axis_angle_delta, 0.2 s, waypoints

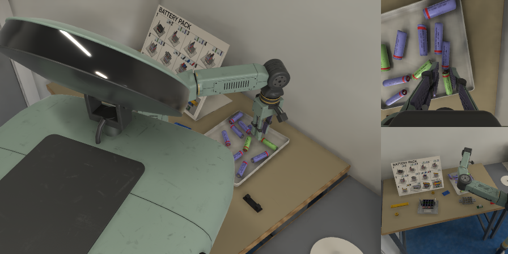R 796 -116 46, 5 7 -100, 80 -59 0, 25. Base. Camera -191 -277 925, 69 29 -67, 40 -92 0

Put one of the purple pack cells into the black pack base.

position: 0.1 0.0 -1.2; rotation: -0.01 0.02 -1.00 2.1; gripper: 2.5
base: 0.0 0.0 0.0
